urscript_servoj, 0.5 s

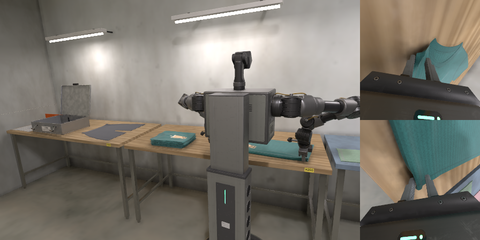R joints 86 51 -127 141 -58 -62 -101, 386 -317 29, 50 -1 -87, 87 -2 50, 27. L joints 85 48 -125 139 -57 -60 78, 402 299 27, 50 -1 -87, 87 -2 50, 26. Torso joints 732. Base. Camera -1199 -413 646, 82 53 -23, 54 -84 -6
servoj([1.4940, 0.8891, -2.2166, 2.4555, -1.0051, -1.0756, -1.7541]) # right
rq_move(193) # right
servoj([1.4853, 0.8437, -2.1830, 2.4178, -1.0020, -1.0468, 1.3533]) # left
rq_move(194) # left
set_torso([0.732])
set_base([0.000, 0.000, 0.0000])

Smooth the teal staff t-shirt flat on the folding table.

servoj([1.6727, 0.7729, -2.4912, 2.5064, -0.8483, -1.1092, -1.6835]) # right
rq_move(186) # right
servoj([1.6045, 0.7412, -2.3379, 2.4952, -1.0327, -1.0757, 1.5489]) # left
rq_move(187) # left
set_base([0.000, 0.000, -0.0006])
